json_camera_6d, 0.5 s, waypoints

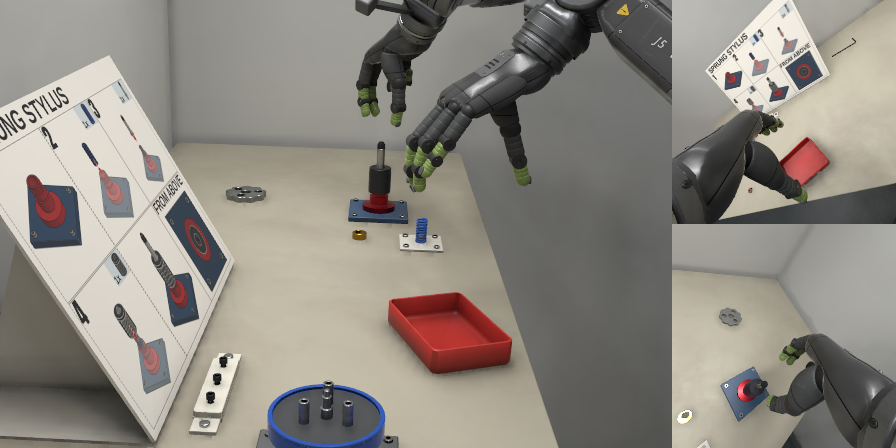R 70 -168 1312, -3 95 32, -46 -30 83, 58, tips 15 10 125, 24 83 125, 7 84 125, -10 40 66, -22 39 60. L 142 -52 931, -3 94 33, 99 -1 12, 96, tips 15 12 123, 21 -106 124, 4 -106 125, -13 -107 122, -28 -104 102. Base. Camera 427, 3 -94 -33
{"right": {"position": [0.070, -0.168, 1.312], "rotation": [-0.885, 0.123, -0.449, -0.465, -0.299, 0.833], "gripper": 0.058, "thumb": [0.015, 0.010, 0.125], "index": [0.024, 0.083, 0.125], "middle": [0.007, 0.084, 0.125], "ring": [-0.010, 0.040, 0.066], "little": [-0.022, 0.039, 0.060]}, "left": {"position": [0.142, -0.052, 0.931], "rotation": [-0.115, -0.328, 0.938, 0.993, -0.014, 0.117], "gripper": 0.096, "thumb": [0.015, 0.012, 0.123], "index": [0.021, -0.106, 0.124], "middle": [0.004, -0.106, 0.125], "ring": [-0.013, -0.107, 0.122], "little": [-0.028, -0.104, 0.102]}, "base": [0.000, 0.000, 0.000]}

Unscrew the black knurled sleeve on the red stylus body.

{"right": {"position": [0.067, -0.154, 1.304], "rotation": [-0.959, 0.066, -0.277, -0.283, -0.320, 0.904], "gripper": 0.058, "thumb": [0.015, 0.010, 0.125], "index": [0.024, 0.083, 0.125], "middle": [0.006, 0.084, 0.125], "ring": [-0.010, 0.040, 0.066], "little": [-0.022, 0.039, 0.060]}, "left": {"position": [0.142, -0.051, 0.930], "rotation": [-0.115, -0.327, 0.938, 0.993, -0.014, 0.117], "gripper": 0.096, "thumb": [0.015, 0.012, 0.123], "index": [0.021, -0.106, 0.124], "middle": [0.004, -0.106, 0.125], "ring": [-0.013, -0.107, 0.122], "little": [-0.028, -0.104, 0.102]}, "base": [0.000, 0.000, 0.000]}
